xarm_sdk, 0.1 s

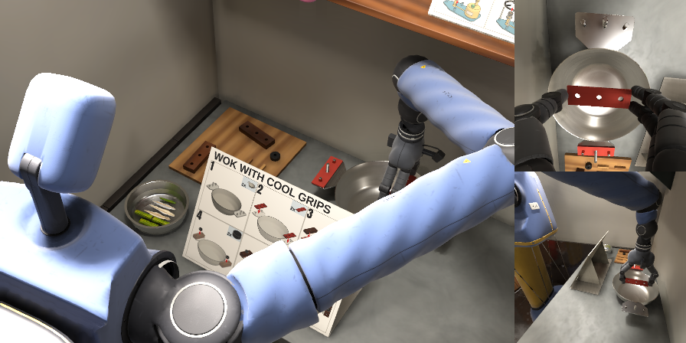R 832 -343 139, 0 0 -100, -99 10 0, 106, tips 0 -67 177, 15 62 178, -15 62 178. Base. Camera -450 -597 1549, 61 31 -73, 44 -90 -1
arm.set_servo_cartesian([832.4, -342.7, 138.6, -180.0, 0.0, -95.8])
arm.set_gripper_position(592)
arm.move_thumb(0.0, -66.8, 176.6)
arm.move_index(15.2, 61.7, 177.7)
arm.move_middle(-15.2, 61.8, 178.0)
base.move(0.0, 0.0, 0.0)

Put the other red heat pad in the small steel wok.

arm.set_servo_cartesian([830.5, -362.4, 138.9, -180.0, -0.1, -95.8])
arm.set_gripper_position(510)
arm.move_thumb(0.0, -61.1, 176.9)
arm.move_index(15.2, 55.7, 177.9)
arm.move_middle(-15.2, 56.6, 178.2)
base.move(0.1, 0.1, 0.0)
